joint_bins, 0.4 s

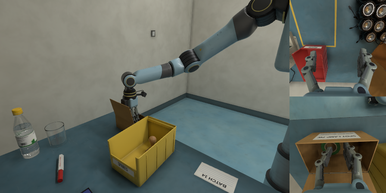R joints 23 45 49 42 -82 -28, 408 -649 43, 0 0 -100, 0 100 0, 32. L joints 51 0 61 0 -111 0, 615 241 214, 0 0 -100, 0 100 0, 104. Torso joints 513. Camera 879 -57 473, -65 -67 -36, -71 70 -2

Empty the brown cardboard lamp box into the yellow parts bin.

135 122 110 122 138 120 79 128 128 128 128 128 128 255 128
